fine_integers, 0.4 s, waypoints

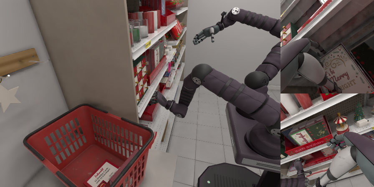R 370 -422 441, 30 76 -57, 90 -42 -9, 114, tips 15 -24 137, 21 109 141, 4 109 141, -13 110 136, -28 111 118. L 706 -68 139, 98 1 -19, -19 -1 -98, 70, tips 14 17 140, 15 -101 141, 6 -35 80, -9 -32 70, -22 -32 62. Camera 391 808 694, 33 -81 -49, -94 -33 -8
37013,-42183,44146,-20327,-12288,-9856,11420,1501,-2438,13741,2105,10925,14062,395,10949,14054,-1254,11001,13594,-2807,11109,11814,70605,-6813,13889,-13613,13366,-11034,7041,1448,1734,13984,1482,-10110,14081,628,-3503,7950,-883,-3246,7009,-2205,-3185,6215

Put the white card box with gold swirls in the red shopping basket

37023,-42186,44148,-20328,-12291,-9863,11420,1497,-2434,13742,2106,10920,14064,394,10946,14055,-1256,10998,13595,-2808,11107,11815,68776,-6861,14297,-13428,13174,-11185,7003,1453,1746,13980,1513,-10085,14091,608,-3501,7960,-882,-3254,7010,-2231,-3181,6143
